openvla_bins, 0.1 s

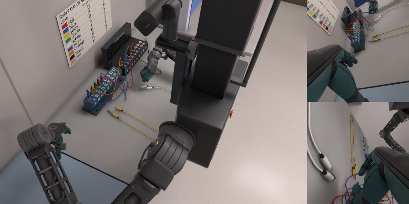R -69 -129 1531, -73 60 34, 17 63 -75, 12, tips 18 28 106, 17 66 108, 6 44 74, -10 40 66. L -345 162 1063, -3 65 76, -10 75 -65, 96, tips 15 12 123, 21 -106 124, 4 -106 125, -13 -107 122. Base. Camera 1148, 3 -65 -76

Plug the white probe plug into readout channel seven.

129 133 131 135 119 126 34 128 128 128 128 128 128 128 128 128 128 128 128 128 128 128 128 128 128 255 128 128 128 128 128 128 128 128 128 128 128 128 128 128 128
